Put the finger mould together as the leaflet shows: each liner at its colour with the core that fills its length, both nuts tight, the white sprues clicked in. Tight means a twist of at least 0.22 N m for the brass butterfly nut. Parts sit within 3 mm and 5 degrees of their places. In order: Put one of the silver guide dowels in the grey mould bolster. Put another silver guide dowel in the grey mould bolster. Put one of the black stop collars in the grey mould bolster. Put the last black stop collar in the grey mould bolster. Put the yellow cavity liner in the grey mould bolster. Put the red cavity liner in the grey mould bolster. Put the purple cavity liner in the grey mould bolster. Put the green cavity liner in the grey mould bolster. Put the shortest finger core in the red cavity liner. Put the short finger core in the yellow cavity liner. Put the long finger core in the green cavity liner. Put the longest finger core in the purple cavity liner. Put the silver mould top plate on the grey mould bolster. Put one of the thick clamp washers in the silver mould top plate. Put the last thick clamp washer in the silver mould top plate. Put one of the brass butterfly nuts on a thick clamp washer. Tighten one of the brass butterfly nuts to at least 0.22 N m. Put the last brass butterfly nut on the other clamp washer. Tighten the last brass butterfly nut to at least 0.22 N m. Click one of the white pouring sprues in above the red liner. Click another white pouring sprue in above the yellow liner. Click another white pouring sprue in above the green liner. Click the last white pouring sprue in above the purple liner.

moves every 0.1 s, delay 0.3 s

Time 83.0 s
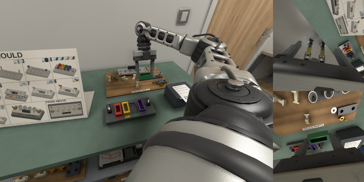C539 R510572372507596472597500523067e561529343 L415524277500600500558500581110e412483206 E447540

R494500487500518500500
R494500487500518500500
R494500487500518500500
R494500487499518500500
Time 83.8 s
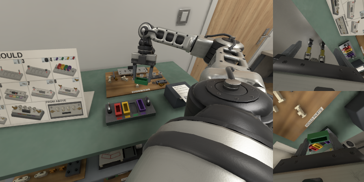C539 R505572359489595472593500463067e572528337 L415524277500600500558500581110e412483206 E447540

R494500488500519501500
R494500487500518500500e508501495
R494500486500518500500e507502495
R494499486500519500500e509501494
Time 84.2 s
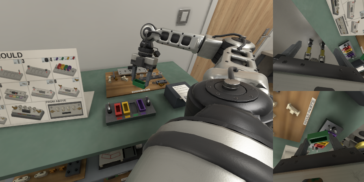C539 R502572354482595476581500441067e575527335 L415524277500600500558500581110e412483206 E447540

R495499486499519500500
R496500487499518500500
R496501487500518500500
R495501486500518500500
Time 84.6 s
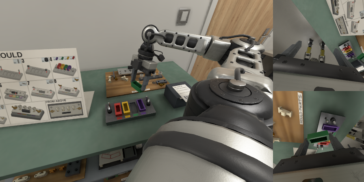C539 R500571348476596482561500421067e579527332 L415524277500600500558500581110e412483206 E447540

R495503484500517500500
R493510480500513500500
R492517477499508500500
R494524481499504500500
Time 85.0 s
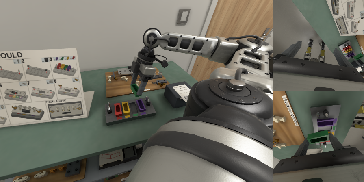C539 R498572341472596490534500406067e583526329 L415524277500600500558500581110e412483206 E447540

R497528488
R499521495
R500511499
hold
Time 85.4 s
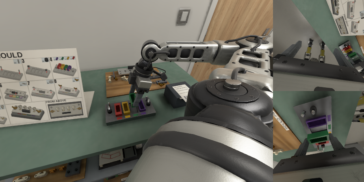C539 R495581333472596492526500403067e583526329 L415524277500600500558500581110e412483206 E447540

hold
hold
hold
hold
